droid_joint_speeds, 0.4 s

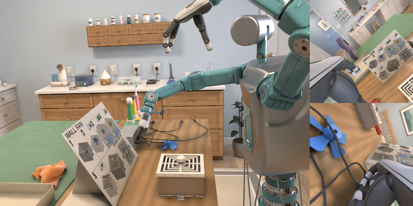R joints 90 30 -96 63 120 -45 -86, 647 -136 30, 37 3 -93, -8 100 0, 6, tips 19 32 107, 19 60 108, 6 46 63. L joints 23 128 32 92 124 -90 21, 375 377 516, 0 0 -100, -100 0 0, 96, tips 15 12 123, 21 -106 124, 4 -106 125. Torso joints 238. Base. Camera 348 1265 580, 14 -96 -25, -99 -14 -5

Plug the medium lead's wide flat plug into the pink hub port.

[-0.02, -0.04, 0.02, -0.09, 0.02, -0.03, -0.05, 1.00, 0.000, 0.000, 0.000, 0.000, 0.000, 0.000, 0.000, 0.000, 0.000, -0.01, 0.00, 0.00, 0.00, 0.00, 0.01, 0.00, 0.00, 0.000, 0.000, 0.000, 0.000, 0.000, 0.000, 0.000, 0.000, 0.000, 0.000, 0.000, 0.000, 0.000]
